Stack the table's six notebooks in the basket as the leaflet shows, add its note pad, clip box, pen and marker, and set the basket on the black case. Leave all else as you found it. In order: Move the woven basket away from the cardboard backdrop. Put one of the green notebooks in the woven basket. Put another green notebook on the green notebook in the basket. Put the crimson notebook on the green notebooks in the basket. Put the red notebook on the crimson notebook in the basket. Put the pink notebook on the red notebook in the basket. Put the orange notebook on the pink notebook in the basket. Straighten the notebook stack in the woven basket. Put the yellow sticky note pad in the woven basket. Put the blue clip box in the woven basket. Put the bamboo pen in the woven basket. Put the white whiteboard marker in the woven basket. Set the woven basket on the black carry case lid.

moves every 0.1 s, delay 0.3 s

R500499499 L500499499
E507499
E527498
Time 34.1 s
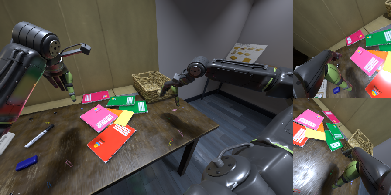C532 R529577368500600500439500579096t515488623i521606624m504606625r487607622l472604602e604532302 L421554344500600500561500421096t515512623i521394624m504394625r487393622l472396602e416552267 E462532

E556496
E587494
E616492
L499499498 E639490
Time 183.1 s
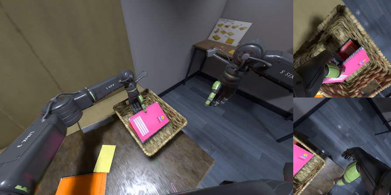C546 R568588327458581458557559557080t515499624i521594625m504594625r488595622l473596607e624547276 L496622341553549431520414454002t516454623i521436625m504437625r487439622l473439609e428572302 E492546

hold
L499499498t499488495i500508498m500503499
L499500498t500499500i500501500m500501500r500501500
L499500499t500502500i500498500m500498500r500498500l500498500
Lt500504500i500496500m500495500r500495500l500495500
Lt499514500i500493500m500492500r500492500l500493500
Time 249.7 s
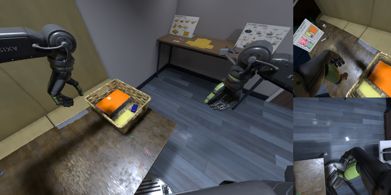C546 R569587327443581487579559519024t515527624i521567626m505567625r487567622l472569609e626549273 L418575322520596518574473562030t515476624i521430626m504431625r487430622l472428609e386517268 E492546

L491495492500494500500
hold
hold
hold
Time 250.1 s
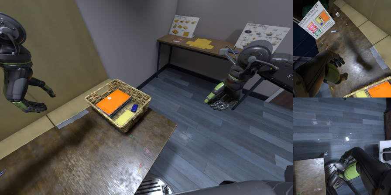C546 R569587328443581487579559519024t515527624i521567626m505567625r487567622l472569609e626549273 L407569314518595526555469577030t515476624i521430626m504431625r487430622l472428609e379519256 E492546

hold
B500501502
B500504508
B501509518
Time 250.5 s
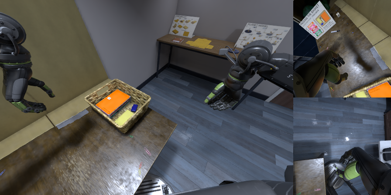C546 R569587327443581487579559519024t515527624i521567626m505567625r487567622l472569609e626549273 L407569314518595526555469577030t515476624i521431626m504431625r487430622l472428609e379519256 E492546

B501514528
B501519537
B501523545
B501528553
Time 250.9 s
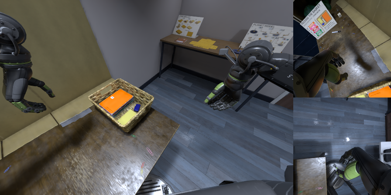C546 R569587327442581487579559519024t515527624i521567626m505567625r487567622l472569609e627549271 L406569314517595525555469577030t515476624i521431626m504431625r487430622l472428609e379519257 E492546

B501531560
B500534567
B500536572
B500539576
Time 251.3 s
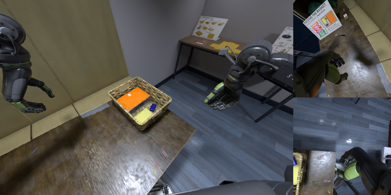C546 R569587327443581487579559519024t515527624i521567626m505567625r487567622l472569609e626549273 L407569314518595526555469578030t515476624i521431626m504431625r487430622l472428609e378519256 E492546

B500540578
B500541581
B500541582
B500542582
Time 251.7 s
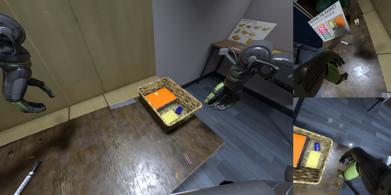C546 R569587327443581487579559519024t515527624i521567626m505567625r487567622l472569609e626549272 L407569314518595526555469577030t515476624i521431626m504431625r487430622l472428609e378519255 E492546

B500541580
B501539577
B501538575
B500535569
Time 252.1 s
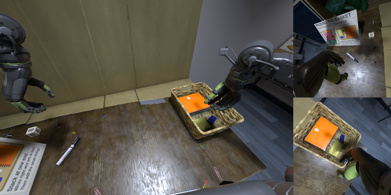C546 R569587327443581487579559519024t515527624i521567626m505567625r487567622l472569609e630549269 L407569314518595526555469577030t515476624i521431626m504431625r487430622l472428609e382519259 E492546

B500532563
B501529557
B501525550
B501521541
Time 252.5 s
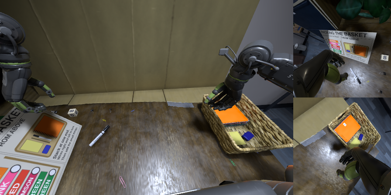C546 R569587327443581487579559519024t515527624i521567626m505567625r487567622l472569609e627549273 L407569314518595526555469577030t515476624i521431626m504431625r487430622l472428609e379519255 E492546

B501516532
B501512523
B500507514
hold
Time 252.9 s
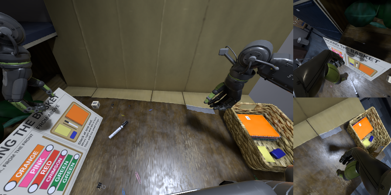C546 R569587327443581487579558519024t515527624i521567626m505567625r487567622l472569609e628549272 L407569314518595526555469577030t515476624i521431626m504431625r487430622l472428609e380519257 E492546

hold
hold
hold
hold
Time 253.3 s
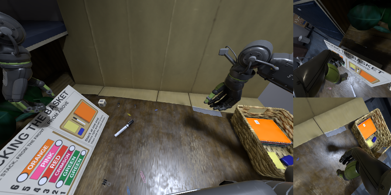C546 R569587327443581487579559519024t515527624i521567626m505567625r487567622l472569609e626549273 L407569314518595526555469577030t515476624i521431626m504431625r487430622l472428609e379519256 E492546

hold
hold
hold
hold
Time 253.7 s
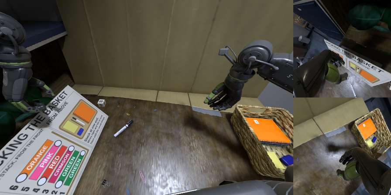C546 R569587327443581487579559519024t515527624i521567626m505567625r487567622l472569609e626549273 L407569314518595526555469577030t515476624i521431626m504431625r487430622l472428609e379519256 E492546

Lt500502501i500497501m500501499
Lt500511502i499487502m500512492r501508496l501503500
Lt500523502i496476501m501521475r501523482l504517493
Lt500529499i495474498m502523458r502530460l507532476
Lt500525497i495477496m502512461r502520454l506529459
Lm501502479r501505469l502514462
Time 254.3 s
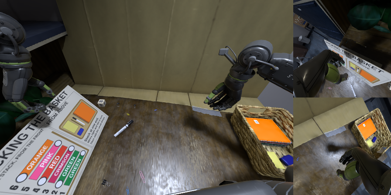C546 R569587328443581487579559519024t515527624i521567626m505567625r487567622l472569609e626549273 L407569314518595526555469577041t515487626i520417628m504444615r488441616l474434608e379519256 E492546

Li499494498m500501492r500500487l500502476
Lm500501497l500500493
Lr500500498l501500498
Lr500500498l501500498
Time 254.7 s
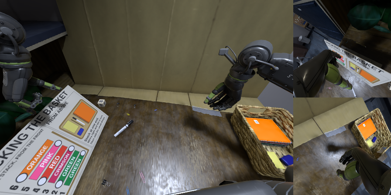C546 R569587328443581487579559519024t515527624i521567626m505567625r487567622l472569609e626549273 L407569314518595526555469577070t515511623i515395624m506455577r490460571l479462566e379519256 E492546

Lr500500498l500499497 B499501503
Lr500500498l500500499 B495505515
Ll500500499 B489512532
Lr500499499 B484518549
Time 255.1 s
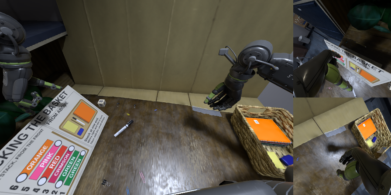C546 R569587327443581487579559519024t515527624i521567626m505567625r487567622l472569609e626549273 L407569314518595526555469577071t515512623i515395623m506457575r490461568l479461560e378519256 E492546

Lr500499499 B481521558
B480521560
B482519554
B486515542
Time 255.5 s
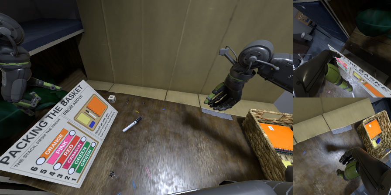C546 R568587327443581487579559519024t515527624i521567626m505567625r487567622l472569609e626549272 L406569313518595526555469578071t515512623i515395623m506457575r490460567l479461560e378519255 E492546

B492508523
hold
hold
hold
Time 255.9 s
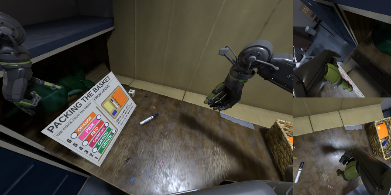C546 R569587328443581487579558519024t515527624i521567626m505567625r487567622l472569609e627549274 L407569314518595526555468577071t515512623i515395623m506457575r490460566l479461559e380519257 E492546

hold
hold
hold
hold
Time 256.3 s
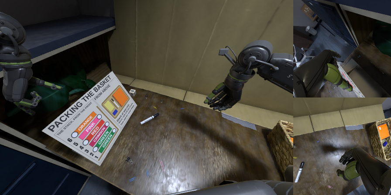C546 R569587327443581487579559519024t515527624i521567626m505567625r487567622l472569609e626549273 L407569314518595525555469577071t515512623i515395623m506457575r490460566l479461559e378519256 E492546

hold
hold
hold
hold
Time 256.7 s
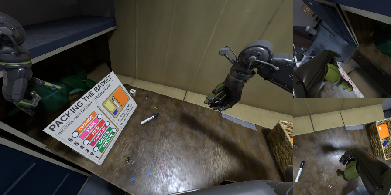C546 R569587328443581487579559519024t515527624i521567626m505567625r487567622l472569609e626549273 L407569314518595526555469577071t515512623i515395623m506457575r490460566l479461559e379519256 E492546

hold
hold
hold
hold
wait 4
